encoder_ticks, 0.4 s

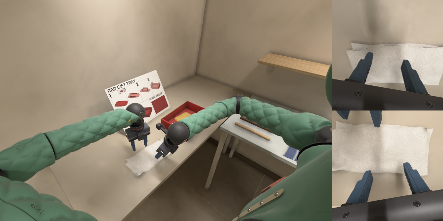R joints 68 33 -84 133 46 -96 72, 582 8 69, 43 8 -90, 35 -93 9, 58. L joints 89 37 -100 112 -92 81 69, 680 74 63, -6 -1 -100, -10 -99 1, 54. Torso joints 625. Base. Camera 150 326 701, 64 -50 -58, -60 -80 3
2824,2422,1096,3558,2571,956,2870,58,3065,2473,908,3326,1003,2966,2836,54,625,0,0,2048

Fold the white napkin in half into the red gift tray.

2801,2384,1113,3532,2546,932,2989,58,3059,2447,916,3325,1001,2968,3032,58,625,0,0,2048
